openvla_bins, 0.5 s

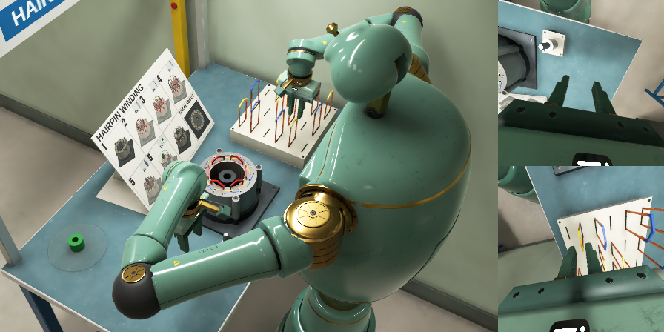R 137 -159 1698, -2 67 74, -88 -37 31, 18. L -135 169 1341, -1 67 74, -49 65 -59, 44. Base. Camera 1334, 2 -67 -74

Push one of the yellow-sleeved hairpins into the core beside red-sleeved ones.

127 140 141 128 128 128 43 128 128 128 128 128 128 102 128 128 128
